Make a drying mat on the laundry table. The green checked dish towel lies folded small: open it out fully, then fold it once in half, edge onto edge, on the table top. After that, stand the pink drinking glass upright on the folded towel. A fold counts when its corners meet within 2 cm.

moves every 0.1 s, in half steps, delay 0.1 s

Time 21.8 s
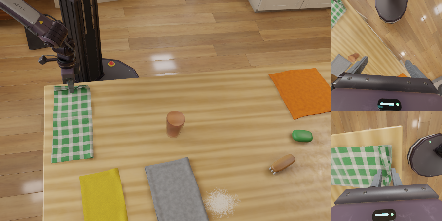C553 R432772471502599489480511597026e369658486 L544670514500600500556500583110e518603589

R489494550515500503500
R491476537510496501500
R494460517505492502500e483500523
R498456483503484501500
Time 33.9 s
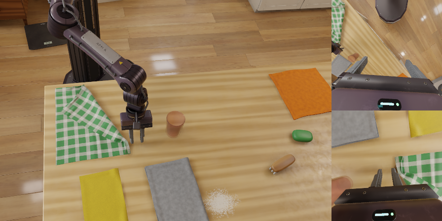C553 R503768410507597475402503481026e439674463 L545670514500600500556500583110e518603589

R440462536506474503500
R419470543506468506509
R411476545507466508500
R409478546509466509504
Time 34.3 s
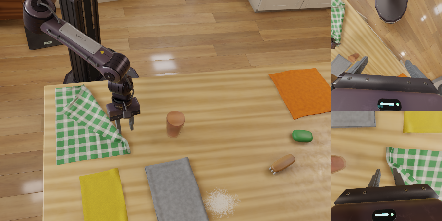C553 R489761417509598481408501461035e422669461 L544669514500600500556500583110e518603589

R409478546509466509500
R409478546509464509503
R406478545508464510500
R406478545507466508503
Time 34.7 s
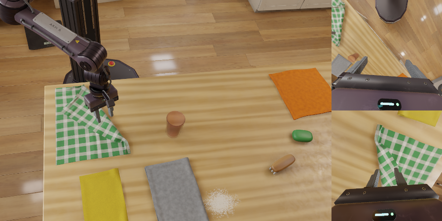C553 R469756427507599489422499438042e403664464 L544669514500600500556500583110e518603589

R406478545508466507500
R409478546509466509504
R412478544508466510500
R419480540507470508500
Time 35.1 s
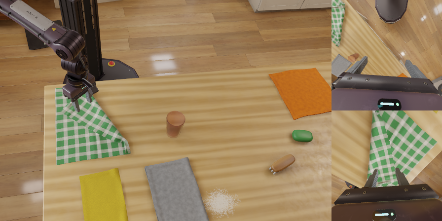C553 R449751436503600496441499420049e386660471 L544669514500600500556500583110e518603589

R439484529506478506500e462494526
R461488520504486503500e479502516
R481494511503492501500
R494498506501498502500
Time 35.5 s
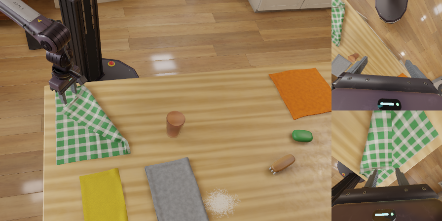C553 R437748441501600499454500411049e377658478 L544669514500600500556500583110e518603589

hold
hold
hold
hold
hold
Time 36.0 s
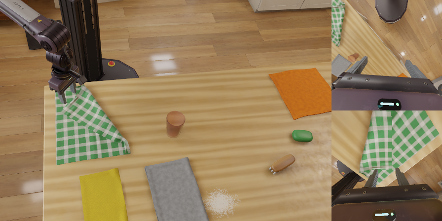C553 R437748442500600500454500411049e377658478 L544669514500600500556500583110e518603589

hold
R500498500
hold
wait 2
R499512503
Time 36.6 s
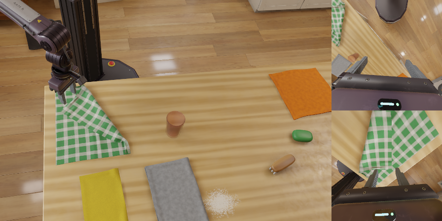C553 R437748441500600500454500411049e377658478 L544669514500600500556500583110e518603589

R498530501
R498552501498502501500
R496568502
R498570501497502499500
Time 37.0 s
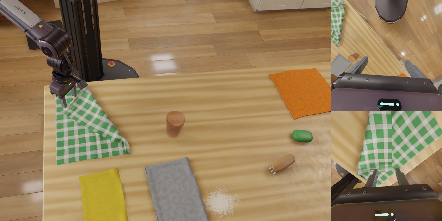C553 R437755441499600500453499412049e379658477 L544669514500600500556500583110e518603589

R498564501497502499500
R496550502
R497534504
R500520504
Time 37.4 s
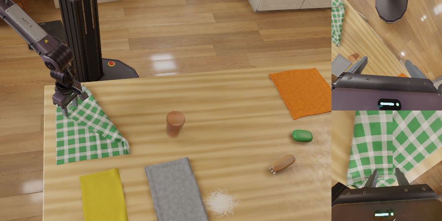C553 R436770441499600499452498412049e383660474 L544670514500600500556500583110e518603589

R499512503
R500504500
R501500502498500501491
hold
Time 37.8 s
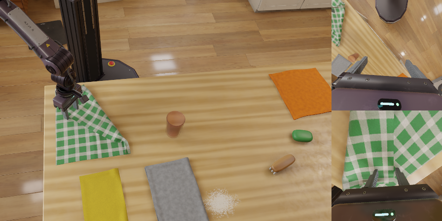C553 R436773441499600499452498412049e384660473 L544669514500600500556500583110e518603589

R503500505500500500481
R504500507
R503500510498500501473
R503500510
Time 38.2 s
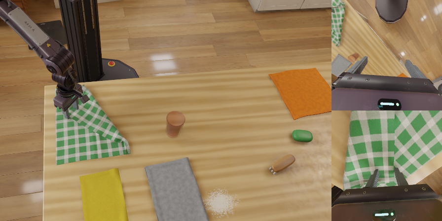C553 R437774441499600499452498412038e384661473 L544669514500600500556500583110e518603589

R504500511496500500500
R505498513494500501500
R502498512495500503500
R502500508
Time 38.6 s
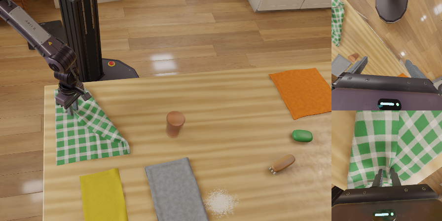C553 R438773443498600495452495412022e384660473 L544670514500600500556500583110e518603589

R501500506498500501500
hold
hold
R499500503499500503490
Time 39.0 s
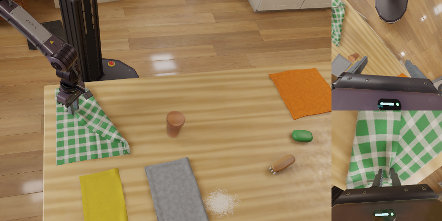C553 R438773444497600494452493412022e384660473 L544669514500600500556500583110e518603589

R500500504496500505490
R502500508494500506490
R504500511493500504500
R502502512491500505500
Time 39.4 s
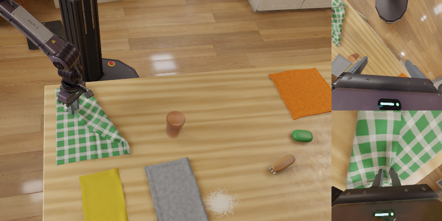C553 R438773444495599491452490413022e385661472 L544669514500600500556500583110e518603589

R499500507489500506494
R499502507493500504494
R501500506496500502494
R504484511
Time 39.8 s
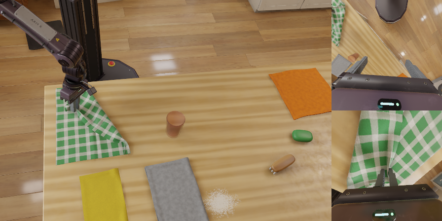C553 R439773446492599485453483414011e386661472 L544669514500600500556500583110e518603589

R506466515
R508456518
R507458517
R504474511
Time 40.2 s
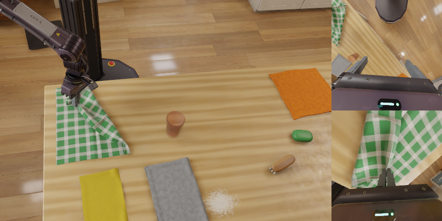C553 R440767448492598485453483414003e384660473 L544670514500600500556500583110e518603589

hold
hold
hold
hold
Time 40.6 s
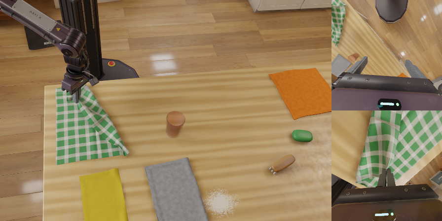C553 R441764449491598485453483414003e383660473 L544669514500600500556500583110e518603589

hold
R507486508498504501500
R516474512496510502500
R529462520495518503500
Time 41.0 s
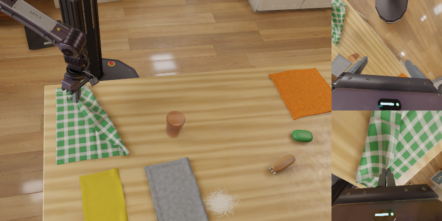C553 R441763450491598485452482414003e384660473 L544669514500600500556500583110e518603589

R540454526495524503500
R533464523496522505500
R524482519497516504500
R520490516496514502500e534500483 Le497504490
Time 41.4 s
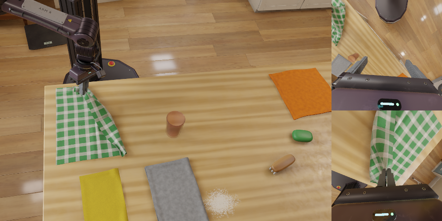C553 R448755454486598483440478423003e390662469 L544669514500600500556500583110e518603589

R520490519497512504500e537494480
R522488515497512504500e542480481 Le501504493
R525490520497518504500e558470477 Le496506493
R541488525494526506500e587464472
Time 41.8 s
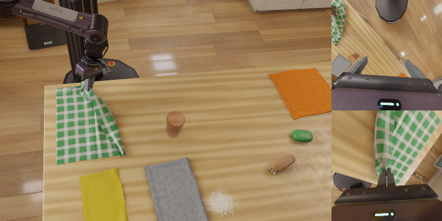C553 R453754457483597483433476430003e398660466 L544669514500600500556500583110e518603589

R549494535493532508500e606468473
R554502539494534510500e617476481
R554512539496536509500e619482492
R553524537496536509500e617488501
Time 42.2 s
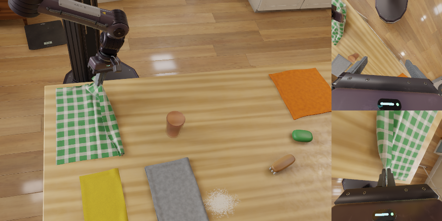C553 R463753464473595483421469448003e419653461 L544670514500600500556500583110e518603589

R549534535495532507500e611504510
R546544534497530506500e603512516
R539550529498526505500e589520520
R530548522497520504500e567524518
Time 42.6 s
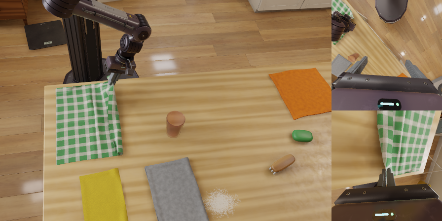C553 R475761471463592489412462471003e444653462 L544669514500600500556500583110e518603589

R520540516499514503500e543528513
R513526511500508500500
R507514508500504500500
hold
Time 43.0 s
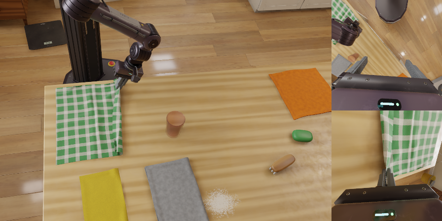C553 R480770474460591492411459481003e454658465 L544670514500600500556500583110e518603589

hold
R499498503
hold
R499498503497500499507
hold
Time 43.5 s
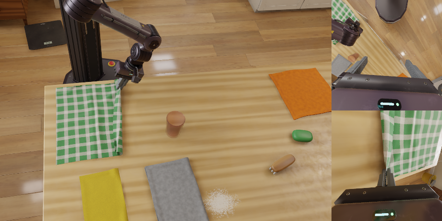C553 R480770475460591492411459482003e455659466 L544669514500600500556500583110e518603589

R499498503499500498520
R501498502500500496500
R503500501501500490507
R505500504502500483500
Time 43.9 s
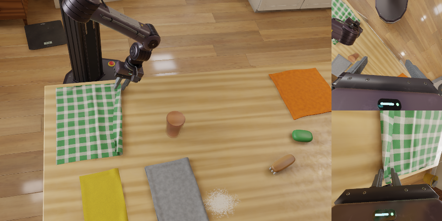C553 R481770475462592492409462482026e454659465 L544669514500600500556500583110e518603589

R509502504504500477500
R515504506505498472500
R523504508507498471500e438512484
R530504509507500471500e446516489
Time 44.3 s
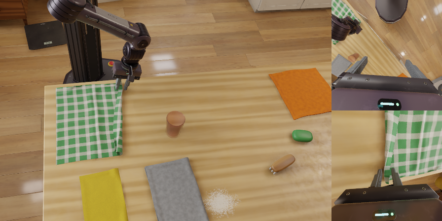C553 R483772475480598495404479480026e444658462 L544669514500600500556500583110e518603589

R533504509505500477500e469510494
R537500509503500485500e500506500
R537488509501500490500e512500500
R532470505501500493500e502492499
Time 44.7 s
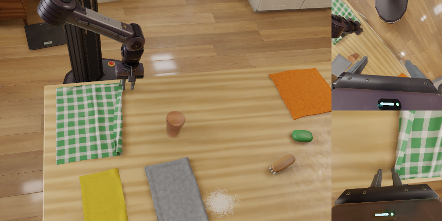C553 R491772477495600499402495480026e436660461 L544669514500600500556500583110e518604589

R510456490501500493500
R484448470501500493500
R463452450500500496497
R454464434
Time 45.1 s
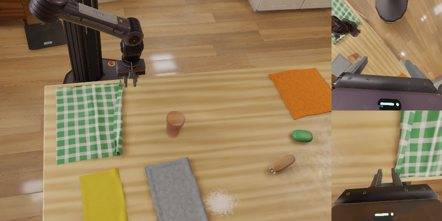C553 R492762472500600499402500480026e430657460 L544670514500600500556500583110e518603589

R452478421500500500494
R458488416
R461494412501502502496e477496504
R461494412e483494502
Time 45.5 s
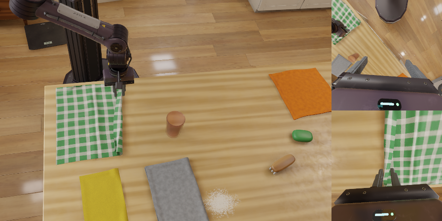C553 R482758454501600500402500480016e416656461 L544669514500600500556500583110e518603589

R461494412498500501496
R462494418
R469496431e495510498
R478496453
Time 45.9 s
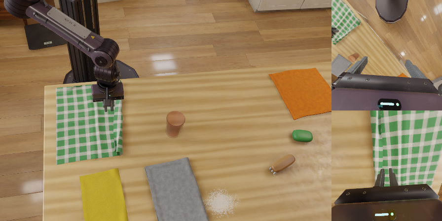C553 R474758435500600500402500480012e412656461 L544669514500600500556500583110e518603589

R486496475
R496496493
R501498502499500498503
hold
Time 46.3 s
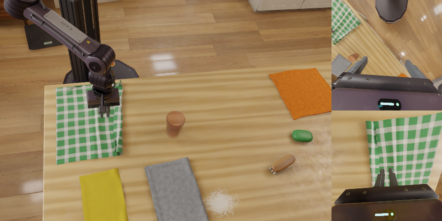C553 R471758429500600500402500480012e412657461 L544669514500600500556500583110e518603589

R499498503500500500500
hold
R499498503500500500496
hold
hold
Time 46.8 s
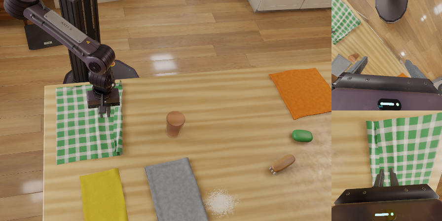C553 R471758429500600500402500480015e412657461 L544669514500600500556500583110e518603589

R496510497
R492526490
R497546486500500500489
R502556487
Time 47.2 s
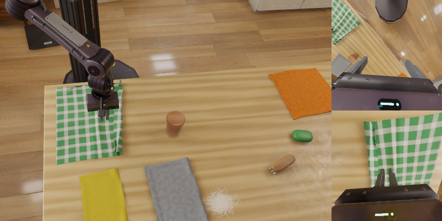C553 R471762427500600500402500480005e413658461 L544669514500600500556500583110e518603589

R513550495
R527534503498500501500
R540516510
R545504512
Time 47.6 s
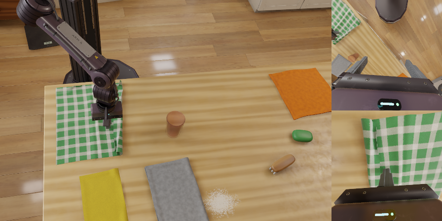C553 R474772426500600500402500480000e421662460 L544670514500600500556500583110e518603589

R545500512
R545498512
R548498512
R548498512
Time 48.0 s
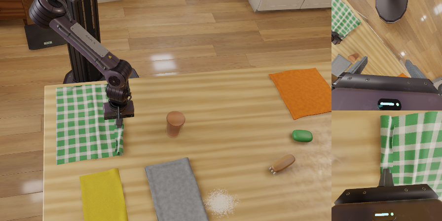C553 R486773428500600500402500480000e430663460 L544669514500600500556500583110e518603589

R546498513
R546496513
R545488512
R537476509
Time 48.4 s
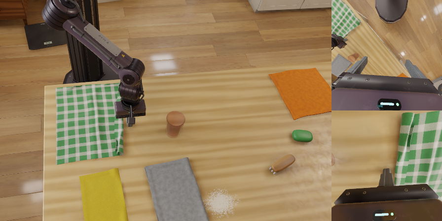C553 R496773431500600500402500480000e439664461 L544669514500600500556500583110e518603589

R516456505e514480501
R494442494e495468496
R464440484
R444450478
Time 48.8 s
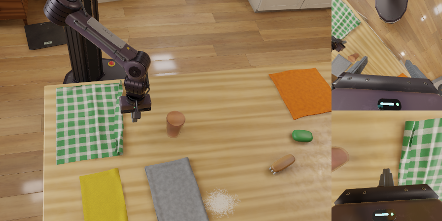C553 R499763430500600499402500480000e440660461 L544669514500600500556500583110e518603589

R448466481
R464478485
R483488494
hold
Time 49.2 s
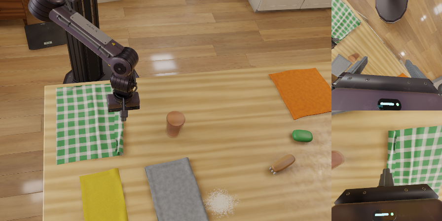C553 R489757425500600499402500480000e430656460 L544669514500600500556500583110e518603589

hold
hold
hold
hold
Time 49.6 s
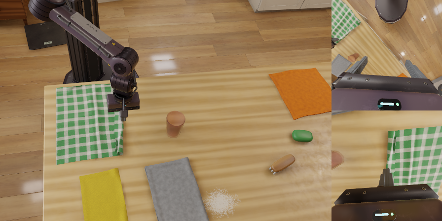C553 R489756425500600500402500480000e430656460 L544669514500600500556500583110e518603589

hold
R498502501500500500510
R496506500500500500521
R495512498
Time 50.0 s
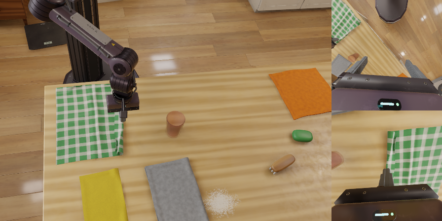C553 R489757425500600500402500480000e430656460 L544669514500600500556500583110e518603589

R492518498501500497538
R492520498
R491520496499502498540
R491522496499500498527
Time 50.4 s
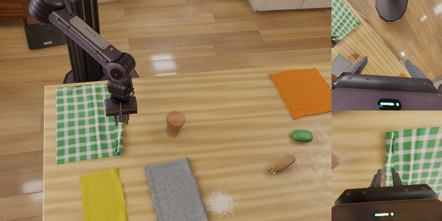C553 R487761424501600500402501480035e430658460 L544669514500600500556500583110e518603589

R493522495501500497521
R495524498
R496526500
R498526501
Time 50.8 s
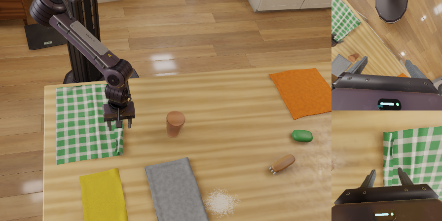C553 R486767422502600501402502481063e430661460 L544669514500600500556500583110e518603589

R498526501
R499520503
R499510503
R499504503
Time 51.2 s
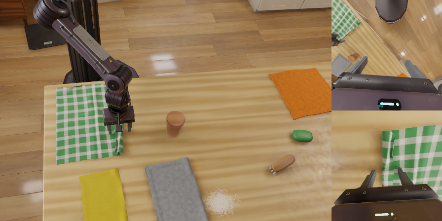C553 R486773422502600501402502481063e432664460 L544669514500600500556500583110e518603589

hold
R505496504
R510496506500500500494
R520496507
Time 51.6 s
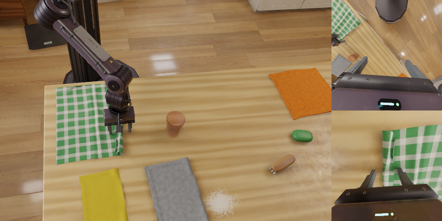C553 R486773422502600501402502481063e433664461 L544669514500600500556500583110e518603589

R527498508500500500489
R530498509
R531498510499500498493
R531496510
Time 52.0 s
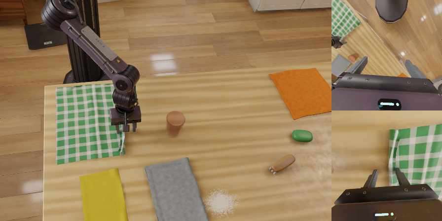C553 R493773423502600501402502481047e438665461 L544669514500600500556500583110e518603589

R531496510499500498495
R530498509
R527498508
R523498508
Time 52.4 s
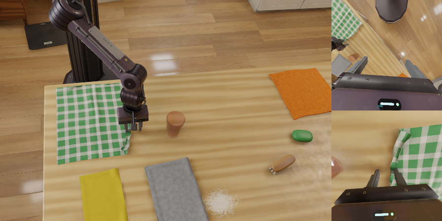C553 R500773425503600500402503481041e443666462 L544669514500600500556500583110e518603589

R515498506
hold
hold
hold
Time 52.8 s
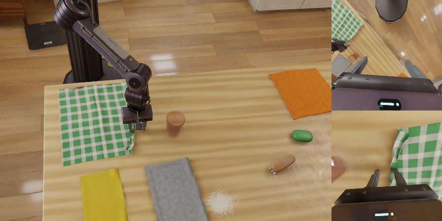C553 R502773425503600500402503481041e446666463 L544669514500600500556500583110e518603589

hold
hold
hold
hold
R502494504
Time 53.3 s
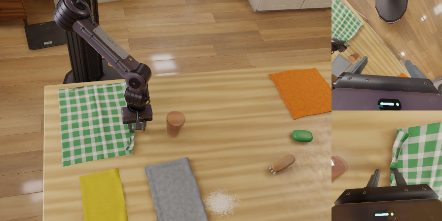C553 R502773425503600500402503481041e446666463 L544669514500600500556500583110e518603589

R505490504
R510484506
R513478507
R510468501
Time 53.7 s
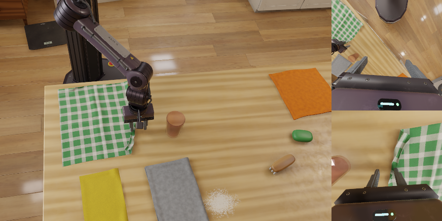C553 R504771425503600500402503481041e447666463 L544669514500600500556500583110e518603589

R501460493
R481460474501500502500
R465468453
R454476438499500503500
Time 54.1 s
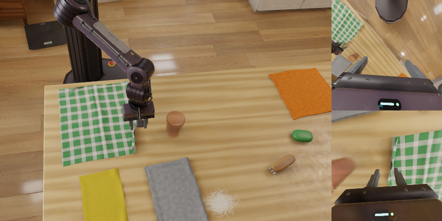C553 R503763421503600501402503481041e447663463 L544669514500600500556500583110e518603589

R450482434
R460488452499500503500
R472492470
R486492487
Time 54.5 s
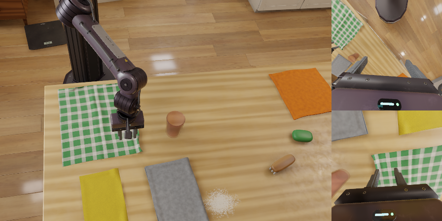C553 R494761408501600501402501481041e449663464 L544669514500600500556500583110e518603589

hold
hold
hold
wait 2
R497498506
